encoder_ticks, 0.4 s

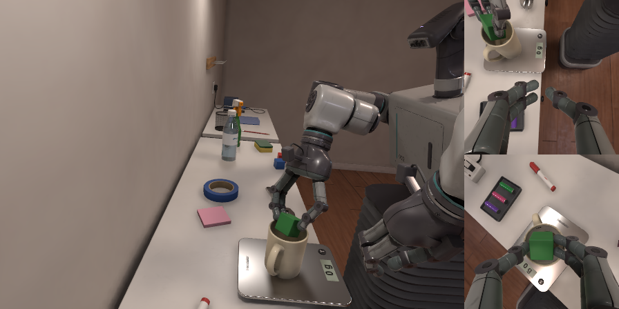R joints 114 -18 -87 70 83 -70 141, 575 337 139, 23 37 -90, 66 -74 -14, 35, tips 0 -26 145, 12 26 147, -12 26 146. L joints 120 97 -81 114 121 -101 25, 465 480 172, 0 -41 -91, -100 0 0, 10, tips 0 14 146, 12 -12 146, -12 -13 147. Torso joints 131. Camera 700 802 446, 1 -93 -37, -100 -4 8
3342,1842,1053,2848,2988,1250,3652,35,0,-26,145,12,26,147,-12,26,146,3410,3149,1125,3347,3423,894,2333,10,0,14,146,12,-12,146,-12,-13,147,131

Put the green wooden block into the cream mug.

3342,1842,1054,2848,2988,1250,3652,43,0,-30,145,12,30,147,-12,29,146,3410,3149,1125,3347,3423,894,2333,10,0,14,146,12,-13,147,-12,-13,147,131
